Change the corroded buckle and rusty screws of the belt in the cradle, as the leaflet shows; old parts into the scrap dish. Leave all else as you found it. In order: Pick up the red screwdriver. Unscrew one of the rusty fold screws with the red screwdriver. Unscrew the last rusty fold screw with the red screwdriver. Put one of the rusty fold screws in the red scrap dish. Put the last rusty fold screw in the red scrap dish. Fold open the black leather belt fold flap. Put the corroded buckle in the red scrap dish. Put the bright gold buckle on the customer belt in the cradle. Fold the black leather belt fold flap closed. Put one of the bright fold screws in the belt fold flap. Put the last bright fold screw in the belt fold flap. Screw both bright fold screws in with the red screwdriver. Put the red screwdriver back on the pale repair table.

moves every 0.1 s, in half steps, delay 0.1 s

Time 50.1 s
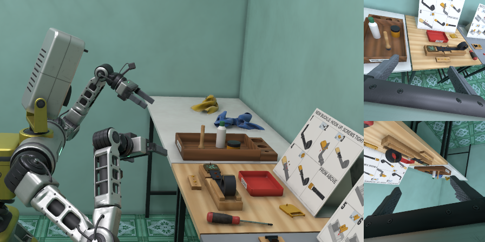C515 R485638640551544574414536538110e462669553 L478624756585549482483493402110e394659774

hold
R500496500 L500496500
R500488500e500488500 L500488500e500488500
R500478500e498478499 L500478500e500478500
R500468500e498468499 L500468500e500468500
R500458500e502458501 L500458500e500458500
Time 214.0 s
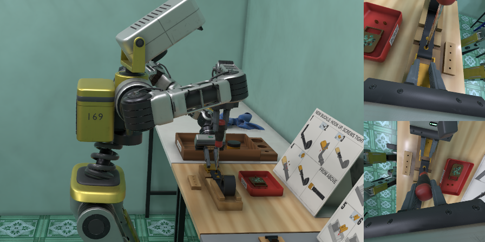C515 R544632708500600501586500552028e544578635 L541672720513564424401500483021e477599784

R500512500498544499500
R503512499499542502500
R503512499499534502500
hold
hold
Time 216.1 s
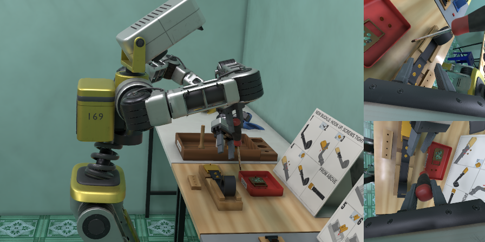C515 R557626687525595518576469557029e551572605 L552654704501568426433446450047e494589778

R550512420506470466500 L544450437507450569500
R548514422504472465500 L544452437509450569500
R545514429502476467500 L544450437511452568500
R534510447501482473500 L544450437513450569500
R522506463501488481500 L545452440514450567500e556456416
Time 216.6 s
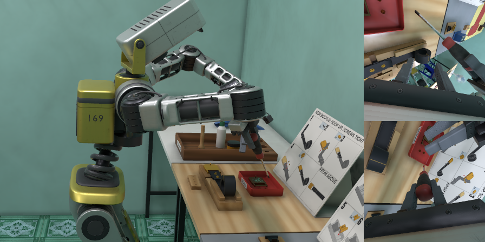C515 R571631665547582533544446572029e548577576 L564640687489570429507429429047e514576762

R511502481499494491500 L545452440517450566500e551472418
R504500495 L543454439518452562500e544486420
R500502500500500500500 L531472443516460550500
R500500500 L517492447512470536500
L504516455508484520500
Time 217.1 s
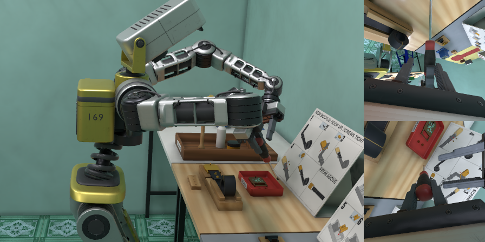C515 R574632660552578536534443574029e545579569 L576629670478571433570464439047e527569739

L493532461502494507500
L490532469
L490526475
L495514485
L499506496500500500481
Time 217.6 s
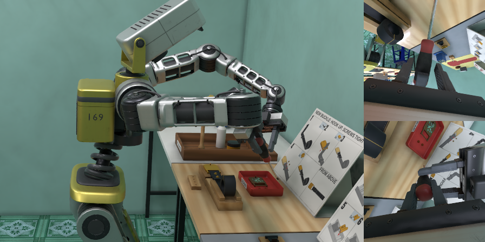C515 R574632660552578536535443574029e545579569 L575635660476571433578473444047e530572733

hold
hold
hold
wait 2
R499500502502498501527
hold
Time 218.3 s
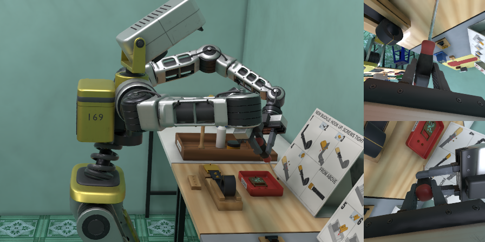C515 R574632660552578536535443574029e545579569 L574636659476571433578473443033e530572732

R500500500500500500500
hold
R495492496
R485478488
R475462476500500500540
